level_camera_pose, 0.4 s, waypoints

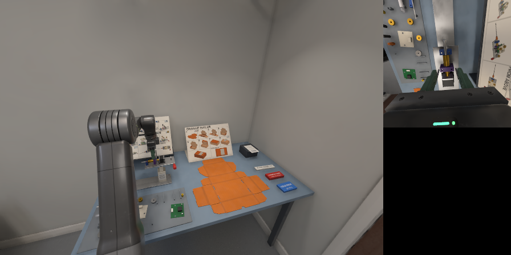R -243 483 676, 0 100 0, -26 0 97, 50. Camera 707, 0 40 92, 100 0 0
R439621419500600500474500597050

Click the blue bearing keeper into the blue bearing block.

R432613411500600500459500591050
